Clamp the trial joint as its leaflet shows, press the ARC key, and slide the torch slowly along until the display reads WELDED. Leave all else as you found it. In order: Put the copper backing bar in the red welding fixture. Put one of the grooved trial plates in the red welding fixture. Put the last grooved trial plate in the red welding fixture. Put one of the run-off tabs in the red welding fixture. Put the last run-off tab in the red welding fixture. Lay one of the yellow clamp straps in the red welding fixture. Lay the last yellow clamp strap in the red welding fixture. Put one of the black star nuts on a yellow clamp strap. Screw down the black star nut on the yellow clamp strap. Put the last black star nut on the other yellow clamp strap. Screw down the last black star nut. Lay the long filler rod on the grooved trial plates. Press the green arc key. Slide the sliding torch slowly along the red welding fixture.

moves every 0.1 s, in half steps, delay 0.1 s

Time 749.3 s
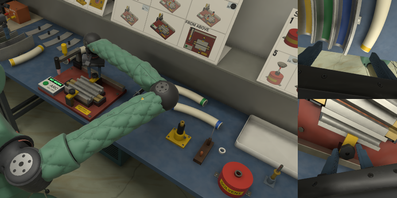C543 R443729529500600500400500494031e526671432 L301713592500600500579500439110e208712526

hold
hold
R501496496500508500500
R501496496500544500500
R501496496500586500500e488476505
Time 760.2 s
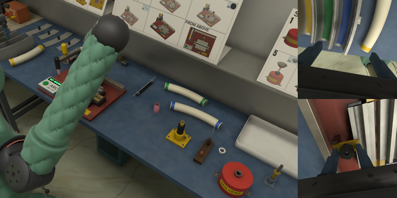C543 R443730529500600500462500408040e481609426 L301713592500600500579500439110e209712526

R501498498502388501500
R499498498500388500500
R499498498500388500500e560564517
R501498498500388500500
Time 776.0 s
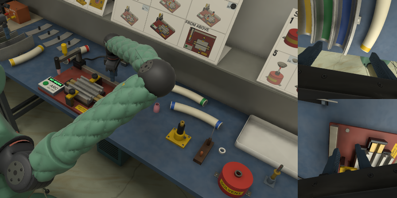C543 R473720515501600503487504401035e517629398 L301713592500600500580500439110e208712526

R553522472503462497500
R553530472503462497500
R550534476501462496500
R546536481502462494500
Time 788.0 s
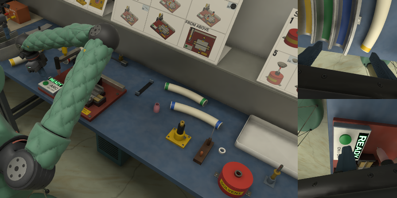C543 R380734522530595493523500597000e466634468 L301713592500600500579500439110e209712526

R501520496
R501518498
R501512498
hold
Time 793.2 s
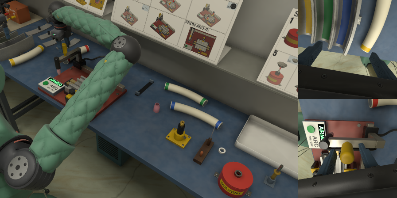C543 R400704551500600500533500594051e487640458 L301713592500600500579500439110e209712526

R501496496
R501496496500500500494
hold
R501498498500500500494
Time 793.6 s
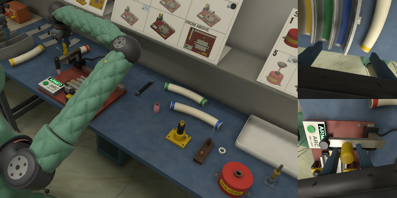C543 R400704551500600500533500594040e487640458 L301713592500600500579500439110e209712526

hold
R501498496500500500494
R501496496
R501496498502500501494
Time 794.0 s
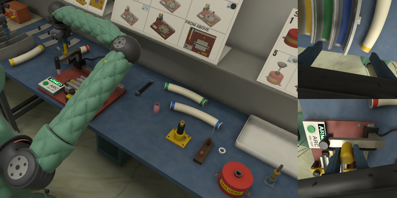C543 R400704551500600500533500594028e487640458 L301713592500600500579500439110e209712526

hold
R501496498500500500494
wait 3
R501496496
R503496497
hold
R503496495
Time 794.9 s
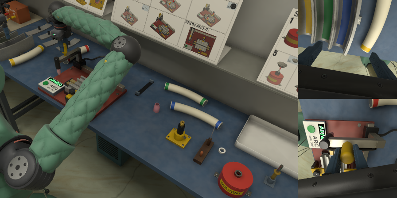C543 R400704551500600500533500594028e487640458 L301713592500600500580500439110e209712526

hold
R505496495
hold
R505496495
R505496495
hold
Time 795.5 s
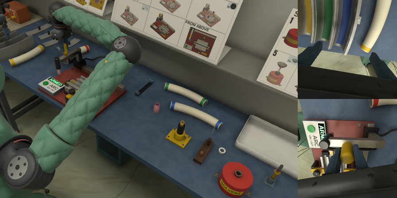C543 R401704551500600500533500594028e488641458 L301713592500600500579500439110e209712526

R505496495
hold
R505496495
hold
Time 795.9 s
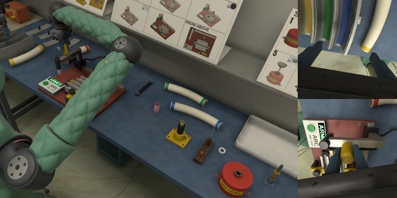C543 R401704550500600500533500594028e488641457 L301713592500600500579500439110e209712526

R505496495
hold
R505496495
hold
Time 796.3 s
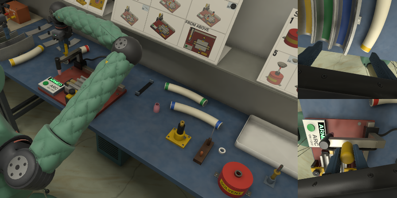C543 R402704550500600500533500594028e489641457 L301713592500600500579500439110e209712526

R505496495
hold
R505496495
hold
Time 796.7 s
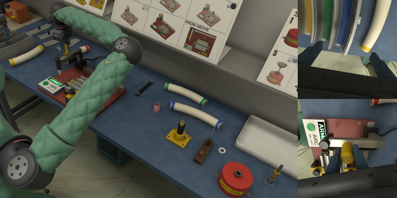C543 R402704550500600500533500594028e489641457 L301713592500600500579500439110e209712526

R505496495
hold
R505496495
R505496495
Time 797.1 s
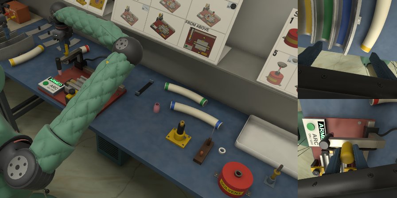C543 R402704550500600500533500594028e489641457 L301713592500600500579500439110e209712526

hold
R505496495
hold
R505496495
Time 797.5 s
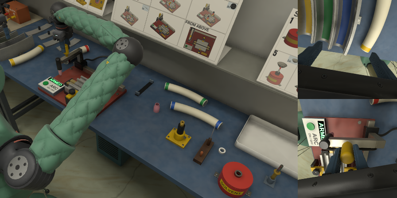C543 R403704549500600500533500594028e490641456 L301713592500600500579500439110e209712526

R505496495
R505496495
R505496495
R505496495
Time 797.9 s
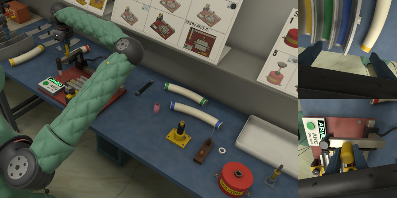C543 R403704549500600500533500594028e490641456 L301713592500600500579500439110e209712526

R505496495
R505496495
R505496495
R505496495
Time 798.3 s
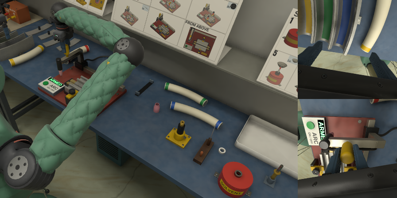C543 R403704549500600500533500594028e490641456 L301713592500600500579500439110e209712526

R505496495
R505496495
R505496495
R505496495
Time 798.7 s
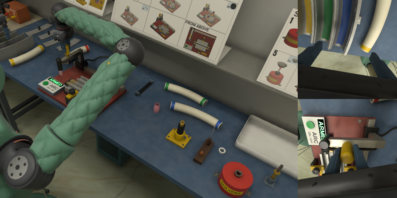C543 R404704549500600500533500594028e491641455 L301713592500600500580500439110e209712526

hold
R505496495
hold
R505496495
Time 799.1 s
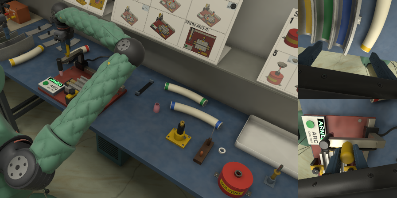C543 R404704548500600500533500594028e491641455 L301713592500600500579500439110e209712526

hold
R505496495
hold
R505496495
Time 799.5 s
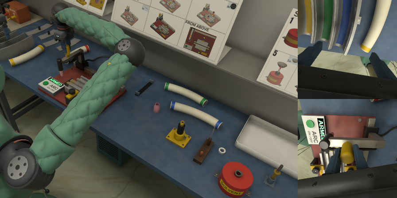C543 R405704548500600500533500594028e491641455 L301713592500600500580500439110e209712526

R505496495
hold
R505496495
hold
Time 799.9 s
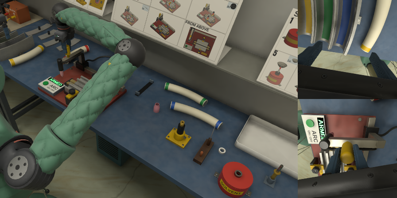C543 R405704548500600500533500594028e492641455 L301713592500600500580500439110e209712526

R505496495
hold
R505498495
hold
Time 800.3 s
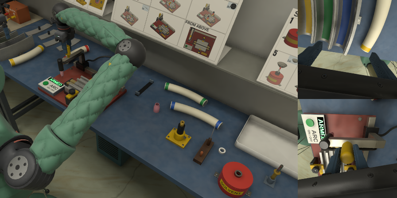C543 R405704547500600500533500594028e492641454 L301713592500600500579500439110e209712526

R505498495
hold
R505498495
hold
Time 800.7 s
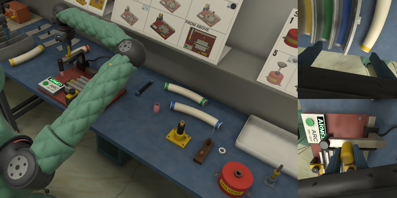C543 R406704547500600500533500594028e492641454 L301713592500600500579500439110e209712526

R505498495
hold
R505498495
hold
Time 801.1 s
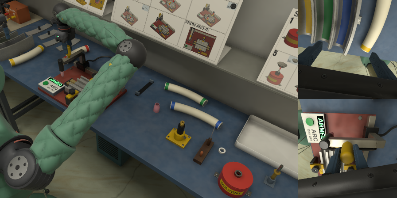C543 R406704547500600500533500594028e493641454 L301713592500600500579500439110e209712526

R505498495
R505498495
R505498495
R505498495
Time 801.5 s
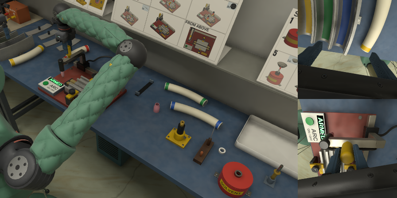C543 R407704547500600500533500594028e493641453 L301713592500600500579500439110e209712526

R505498495
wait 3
R503498495
hold
R505498495
hold
